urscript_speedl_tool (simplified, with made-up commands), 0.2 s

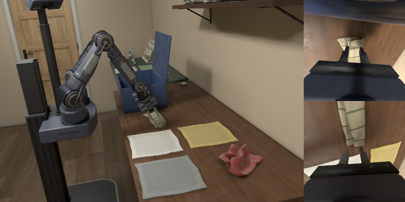R -32 635 1507, 37 92 9, 90 -38 19, 32. L -78 639 1728, 39 92 7, 90 -40 19, 32. Base. Camera 711, -3 33 94, 100 8 0

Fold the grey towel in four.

right: speedl(in_tool([-0.032, -0.005, -0.078, 0.36, 0.02, 0.00]), a=5)
right: rq_move(180)
left: speedl(in_tool([-0.009, -0.016, -0.077, 0.27, 0.02, 0.01]), a=5)
left: rq_move(182)
set_base([0.000, 0.000, 0.00])
